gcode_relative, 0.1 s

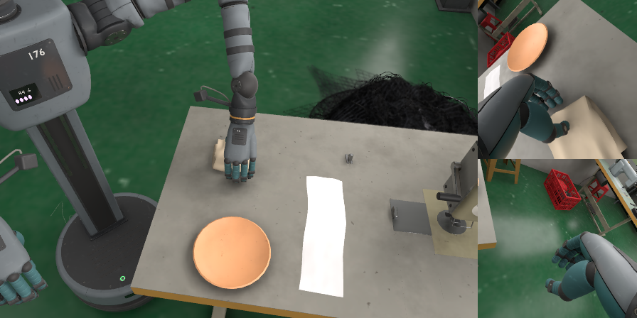R 410 -161 143, 0 0 -100, 100 0 0, 28, tips 15 25 124, 21 68 125, 4 68 125, -12 68 122, -28 71 109. L 345 317 17, -7 7 -99, -73 68 10, 31, tips 15 -23 124, 21 -69 125, 4 -71 125, -13 -71 122, -27 -73 110. Camera 828 -33 782, -51 38 -77, 60 80 1

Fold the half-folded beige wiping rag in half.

T1 G91 G1 X0.3 Y-0.3 Z-0.2 A0.0 B0.0 C0.0 S28.2
T2 G91 G1 X-0.6 Y1.0 Z0.2 A0.0 B0.0 C0.0 S23.2
T2 M100 (thumb) 0.1 -4.8 -1.0
T2 M100 (index) 0.0 2.3 -0.6
T2 M100 (middle) 0.0 1.6 0.0
